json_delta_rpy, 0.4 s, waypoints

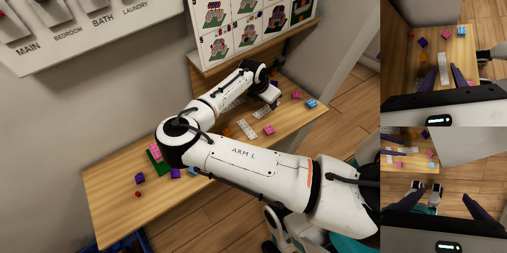R 299 -197 282, 0 0 -100, 0 -100 0, 128. L 451 59 54, 10 -48 -87, -98 -20 0, 45. Base. Camera 81 463 652, 56 -13 -82, -39 -91 -13

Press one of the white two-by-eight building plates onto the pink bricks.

{"left": {"position": {"x": 6.6, "y": -11.2, "z": -35.6}, "rotation": {"roll": 0.3, "pitch": 0.4, "yaw": 0.6}}, "base": {"forward": -0.1, "left": 0.0, "turn_left": 0.0}}
